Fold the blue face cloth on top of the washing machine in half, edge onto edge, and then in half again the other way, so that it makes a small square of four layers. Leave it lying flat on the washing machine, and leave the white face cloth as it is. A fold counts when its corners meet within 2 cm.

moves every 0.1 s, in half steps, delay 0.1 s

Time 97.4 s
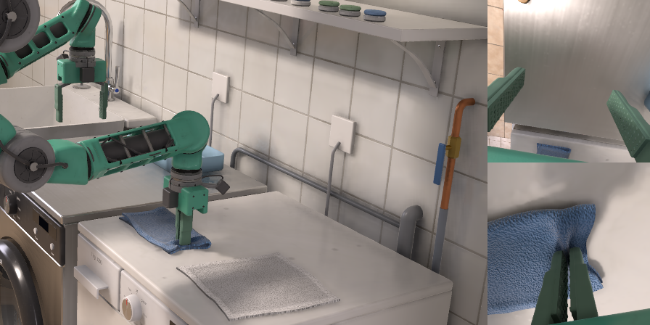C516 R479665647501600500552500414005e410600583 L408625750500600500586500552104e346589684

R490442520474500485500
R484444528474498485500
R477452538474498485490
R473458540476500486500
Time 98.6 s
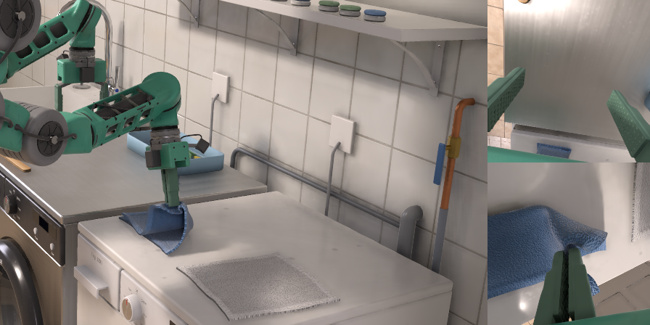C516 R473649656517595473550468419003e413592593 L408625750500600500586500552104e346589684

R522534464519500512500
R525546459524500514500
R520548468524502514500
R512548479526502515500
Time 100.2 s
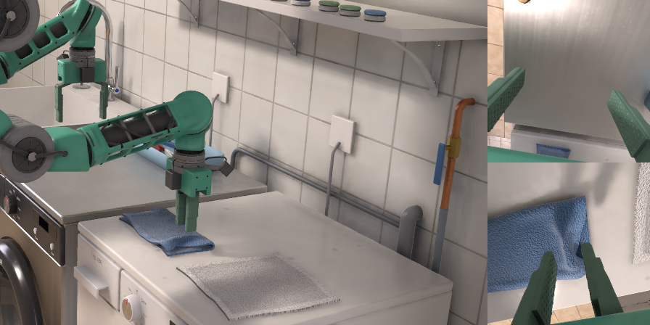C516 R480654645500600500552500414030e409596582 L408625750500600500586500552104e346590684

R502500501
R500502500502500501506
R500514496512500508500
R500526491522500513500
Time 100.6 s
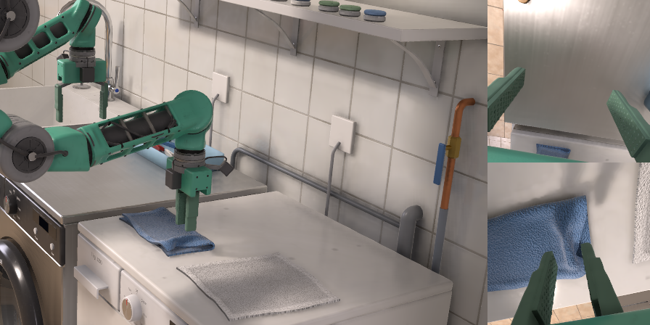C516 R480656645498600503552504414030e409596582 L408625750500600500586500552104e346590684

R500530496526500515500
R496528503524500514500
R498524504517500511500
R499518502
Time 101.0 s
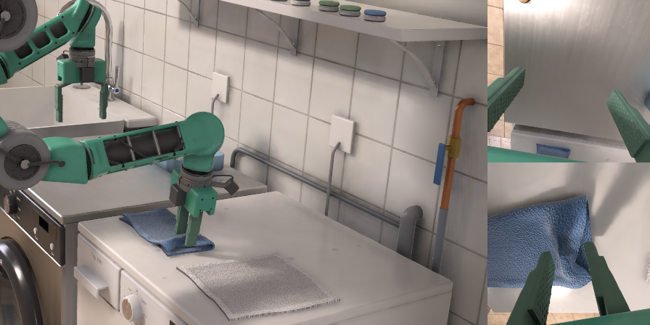C516 R480662644488597520550523417036e409599580 L408625750500600500586500552104e346590684

R500514500
R498514499496500498500
R500510500490500493500
R500508500485500490500
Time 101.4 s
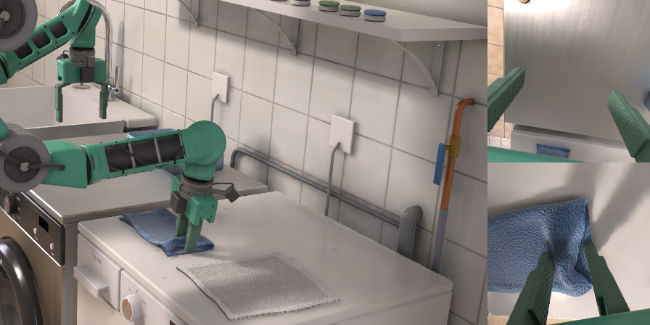C516 R480664644489598519550522416035e409599580 L408625750500600500586500552104e346590684

R501508498485500490500
R501508498487500494500
R498506499493500496500
hold
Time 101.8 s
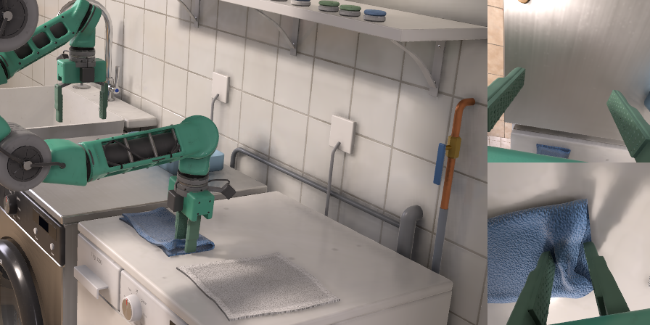C516 R480665644495599509551510415035e409599581 L408625750500600500586500552104e346590684

hold
R498504499500500500500
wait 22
R497506501500500500490
R496508503501500503490
R496508503501500503490
R496508504
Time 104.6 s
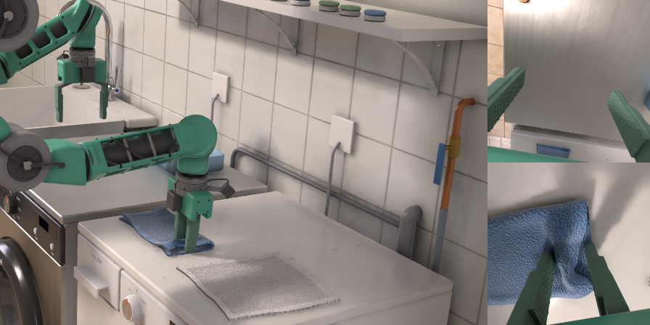C516 R480665644495600508551510415035e409599581 L408625750500600500586500552104e346590684

R492508507504500502490
R492508507505500503490
R495508506505500503490
R495506506503500504491
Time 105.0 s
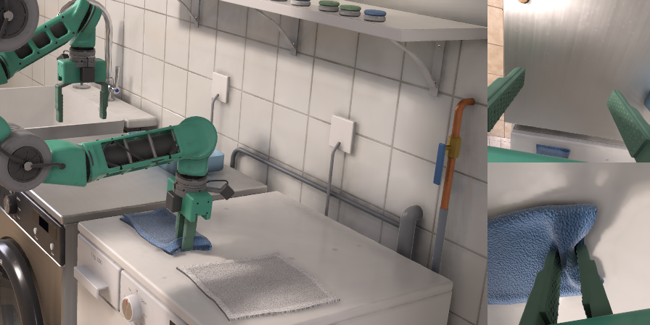C516 R480666646494599510551512415017e409599581 L408625750500600500586500552104e346590684

R495506506501500503494
R495506506500500500495
hold
R495506502498500499500
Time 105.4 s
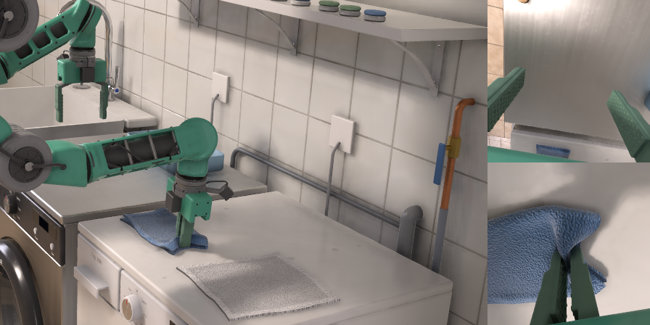C516 R479666647493599512551513415007e409600581 L408625750500600500586500552104e346590684

hold
hold
hold
R499494497489500495500
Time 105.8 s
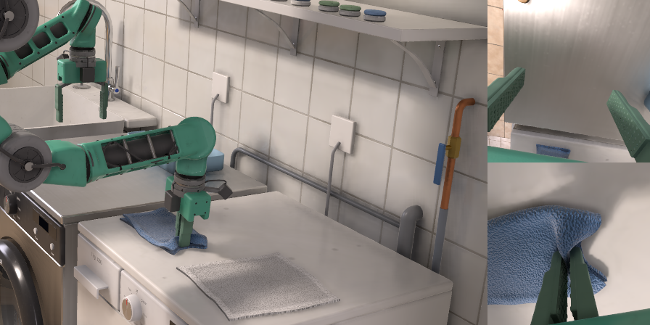C516 R479666647494599511551512415006e409600581 L408625750500600500586500552104e346590684

R501484498478500489500
R502472501472500484500
R502460505470500483500
R495452515472500484500
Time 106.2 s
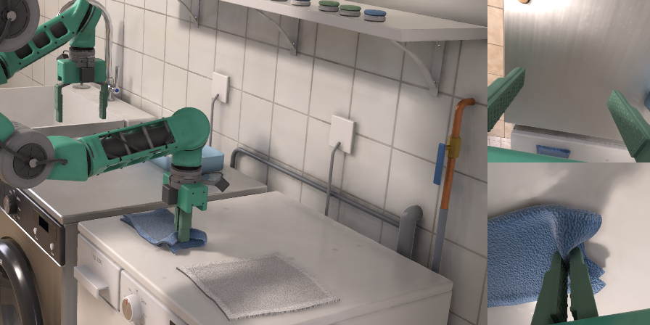C516 R479663647501600498552498414006e410598583 L408625750500600500586500552104e346590684

R487448527474498485500
R478452536474498485500
R476460539476498486500
R482476527485500490500
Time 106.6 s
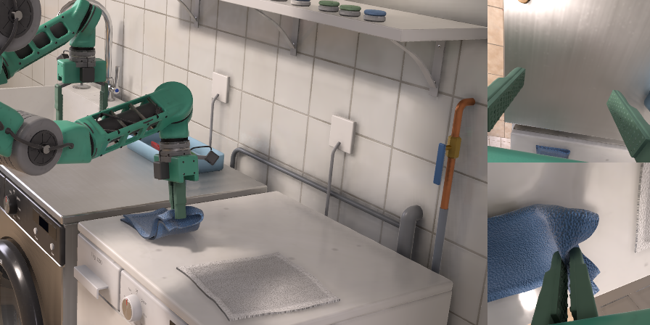C516 R476652652513597479551476417006e412594589 L408625750500600500586500552104e346590684

R493490510
R499500497498500499500
hold
hold
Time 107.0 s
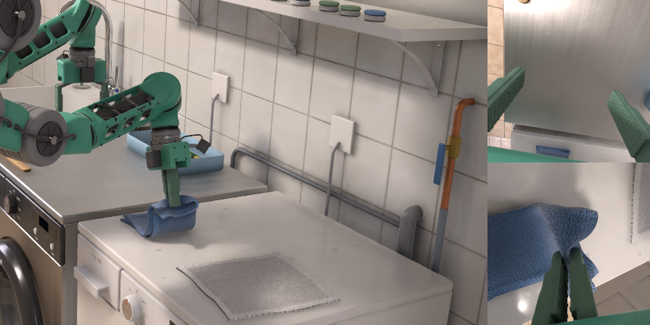C516 R474649656517595473550468419006e413592593 L408625750500600500586500552104e346590684

hold
hold
R487492522487500494500
R473486547478500487500
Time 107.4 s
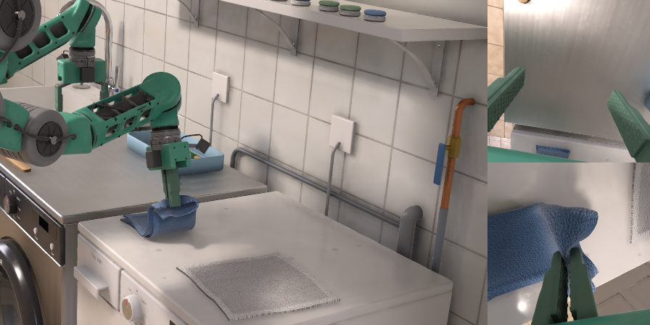C516 R474649656517594472550467420006e413591595 L408625750500600500586500552104e346590684

R465486561475498483500
R465498557474498485500
R469510549476498486500
R473518547477498484500
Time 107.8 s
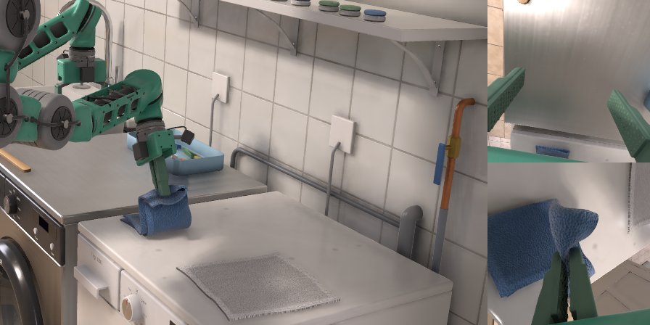C516 R467647666527586457546449427005e414588606 L408625750500600500586500552104e346590684

R475528541477500484500
R479536534477500484500
R486544524483498489500e499506555
R493546514492498494500
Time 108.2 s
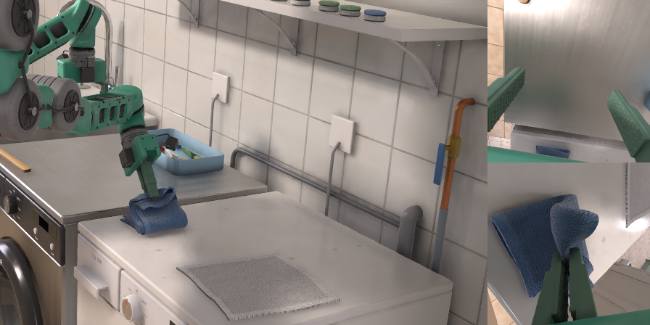C516 R462653675536573442539432438005e415584623 L408625750500600500586500552104e346590684

R496530503496498498500
R499508502
hold
hold
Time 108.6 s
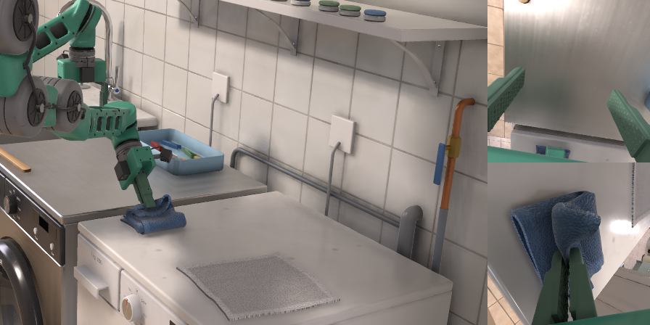C516 R461659677539570440538428442005e414587627 L408625750500600500586500552104e346590684

hold
R499498502500500500511
R499498502502500501519
R498498504512500508500
R497500505523500516500
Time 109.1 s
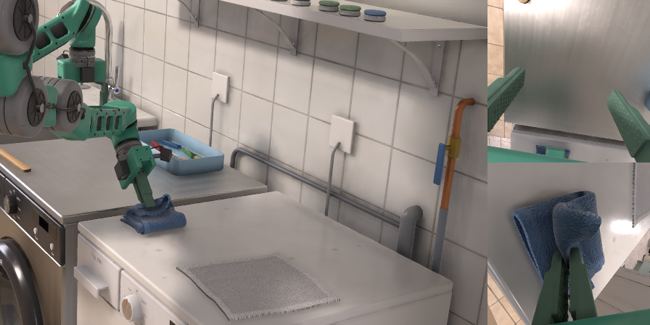C516 R461659677539570441538429441005e414587627 L408625750500600500586500552104e346590684

R496500507531500520500
R493500510532502520500
R490502515532500520500
R488506519532500520500
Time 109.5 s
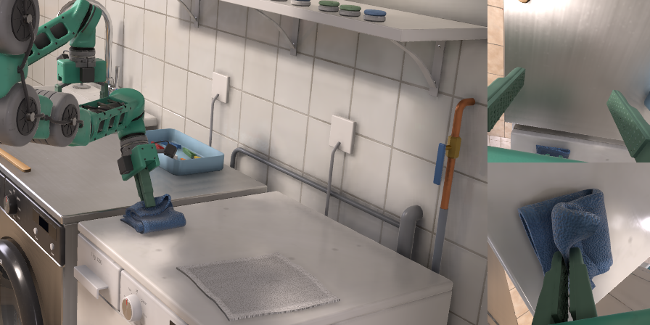C516 R460659679528585456546448428008e414592617 L408625750500600500586500552104e346590684

R483508525532500520500
R480506531532500520500
R478504536532500520500
R478496536532500520506
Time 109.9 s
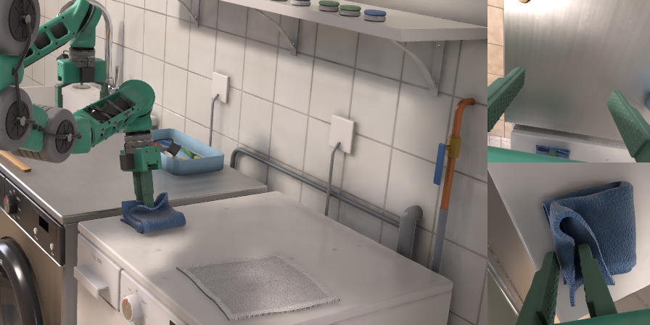C516 R456660684514597478553474419024e414597609 L408625750500600500586500552104e346590684

R480478531529500519500
R487462522522498515540
R495462511512480508540
R500470500503456504540
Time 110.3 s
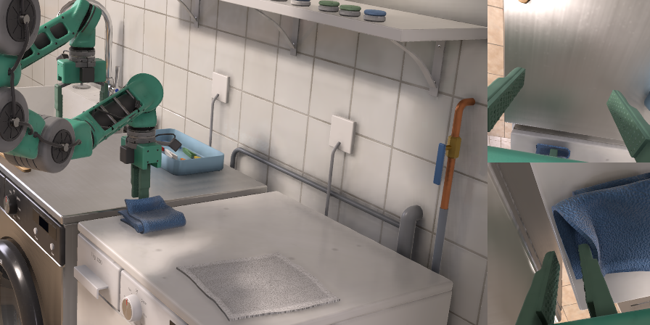C516 R452656690501600498555498416024e414599605 L408625750500600500586500552104e346590684

R504474493500430500540
R507472490500410500540
R509476487500396500535
R509480487500390500500
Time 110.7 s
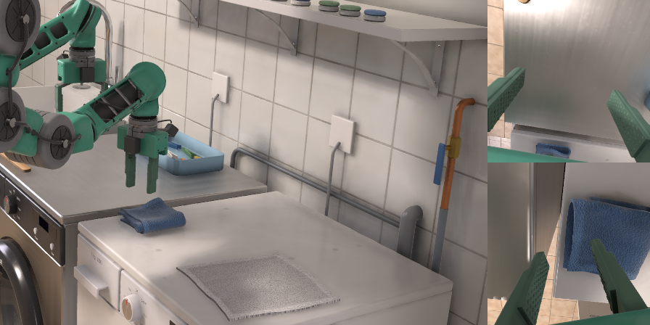C516 R453649689500600500591500460060e414596603 L408625750500600500586500552104e346590684

R506490487500392500500
R505496489498400499500
R504502491498420499500
R505504494500442500500
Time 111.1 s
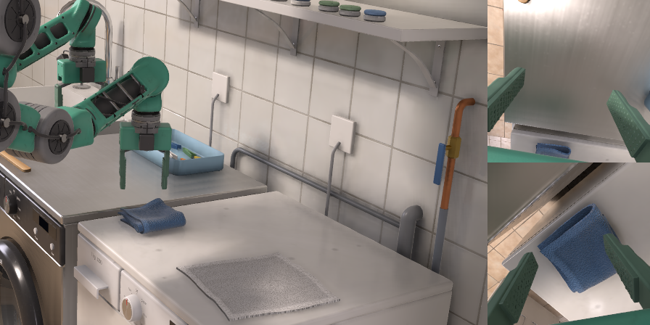C516 R454647687500600500597500526081e414594602 L408625750500600500586500552104e346590684

R503504495499468502500
R501502498500488500500
R499500502500498500500
hold
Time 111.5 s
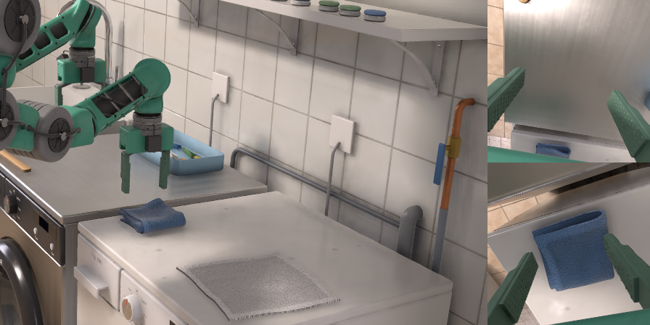C516 R455648686500600500585500552081e414593601 L408625750500600500586500552104e346590684

hold
R511502483500500500474
R519506465
R528520443
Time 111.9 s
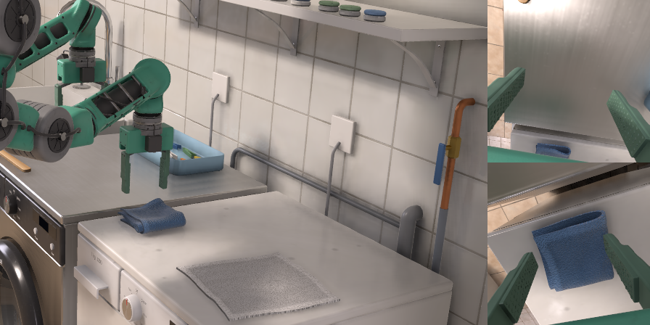C516 R456648685500600500585500552081e414593600 L408625750500600500586500552104e346590684

R534532430
R531538437
R523534458
R513532478e495502484
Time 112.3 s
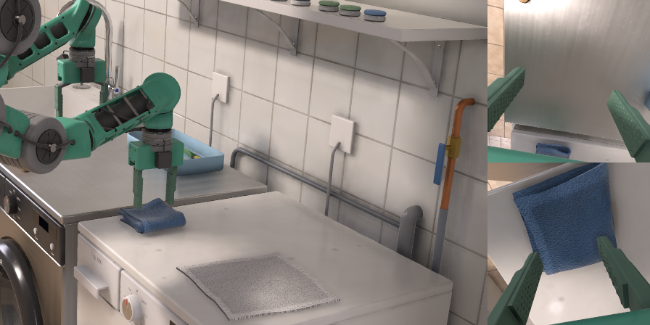C516 R462653672500600500585500552062e412596592 L408625750500600500586500552104e346590684

R506530487
R502524496
R501516498
R501506498
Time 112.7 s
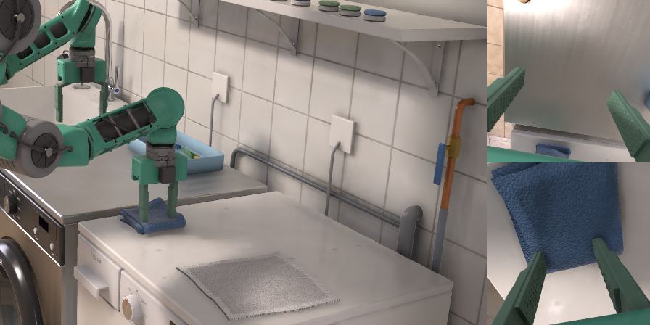C516 R464660669500600500585500552055e411597590 L408625750500600500586500552104e346590684

R503504495
R504502491
R507500490
R507500490
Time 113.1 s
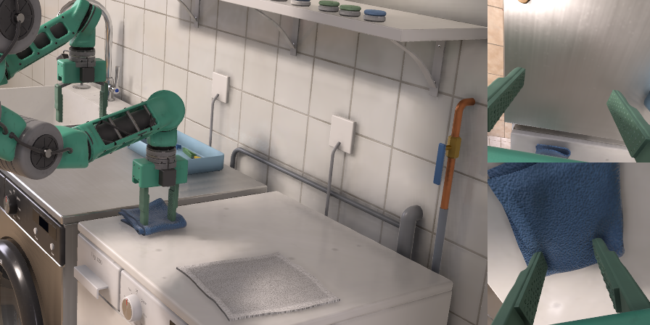C516 R465660668500600500585500552055e411597590 L408625750500600500586500552104e346590684

R505502489
R504502493
hold
hold
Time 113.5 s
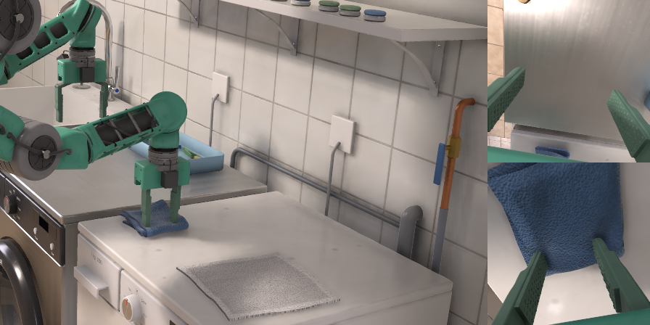C516 R466661666500600500585500552055e411597589 L408625750500600500586500552104e346590684

R500500500
R500498500
R500484500
R499472502500504500490
R496472507499518497490
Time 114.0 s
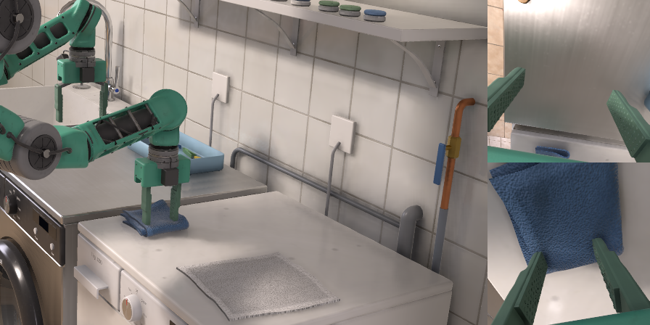C516 R466658666500600500586500552055e411597589 L408625750500600500586500552104e346590684

R494482513498534495486
R489482523499554493500
R486480529498572490500
R482482531496584489500
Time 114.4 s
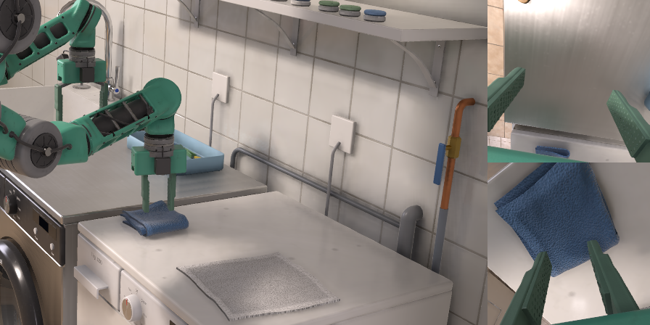C516 R464654669504600499597497523041e411596590 L408625750500600500586500552104e346590684

R481486533496588489500
R481490533497588487500
R481494533497588487500
R480500531496586489500
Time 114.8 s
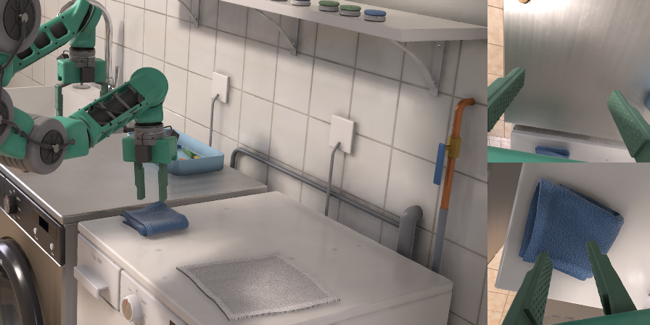C516 R460651677510599491587487453041e413597598 L408625750500600500586500552104e346590684

R481502529498580490500
R484504523498566490500
R488506516499546493500
R494504508499524497500
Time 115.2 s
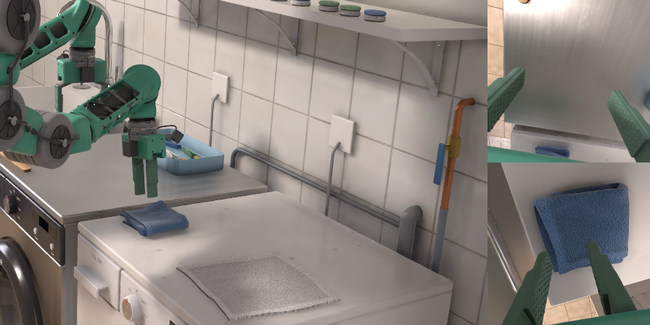C516 R456652682510598484554481418041e414597605 L408625750500600500586500552104e346590684

hold
hold
hold
R496514503502496501504
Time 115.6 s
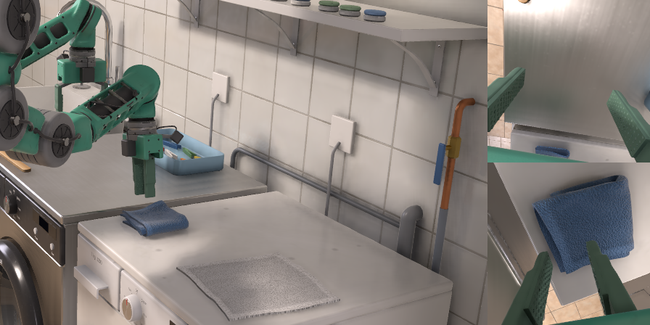C516 R456652683510598483551481416041e414597606 L408625750500600500586500552104e346590684

R496530504502494501500
R496540504
R497536505
R499532502
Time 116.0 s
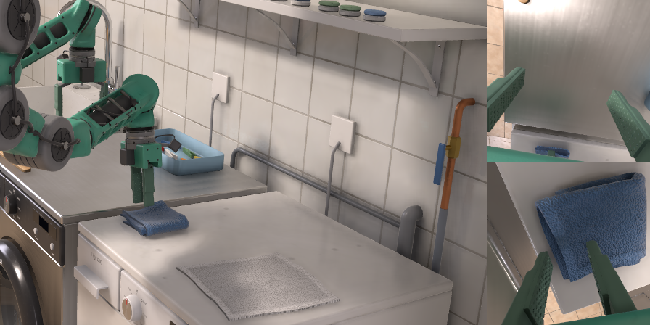C516 R455658683510598484554481418043e414599606 L408625750500600500586500552104e346590684

R500524500
R500518500
R500512500
R500508500
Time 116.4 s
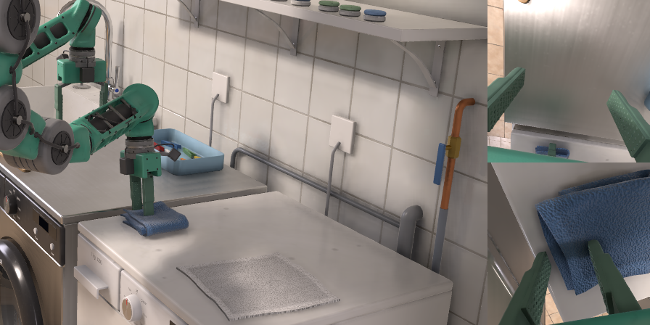C516 R455663684510598484554481418045e414600606 L408625750500600500586500552104e346590684

hold
hold
R501502498502500501489
R503504495505500503477
R504504493507500504500
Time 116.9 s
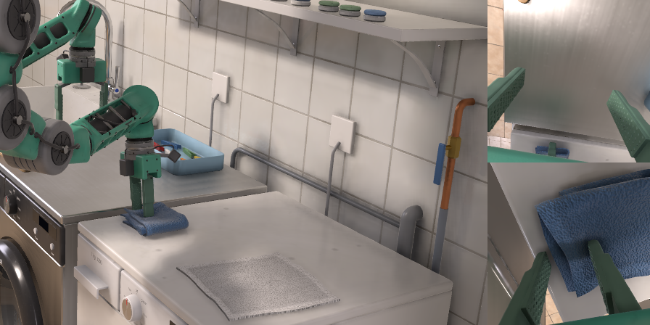C516 R455663684510598485554482418045e414600605 L408625750500600500586500552104e346590684

R504504491506500505466
R504504491506500505500
R505504489508500506490
R505504489510500507490
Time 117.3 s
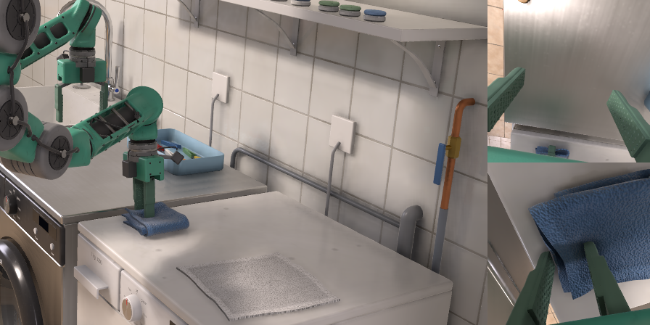C516 R456664682507599489554487417032e413602602 L408625750500600500586500552104e346590684

R505506489510500507490
R504506493509500504492
R504504493507498504492
R501498494506498505490
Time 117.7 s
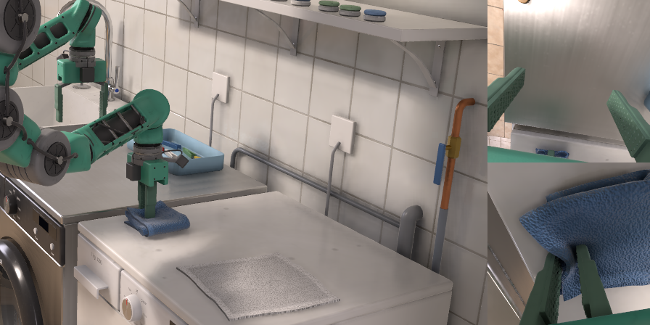C516 R457664681503600497554496416026e413603598 L408625750500600500586500552104e346590684

R500492496504500504490
R499482497504500502491
R501478498502500501494
R501486498500500500492
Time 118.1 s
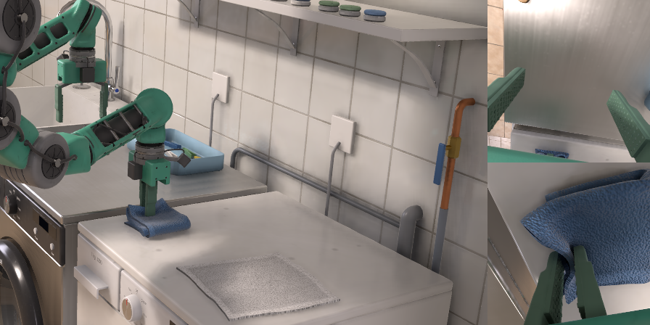C516 R458662680500600500555500416015e413603596 L408625750500600500586500552104e346590684

R503494499500500500493
R500498500500500500495
hold
hold
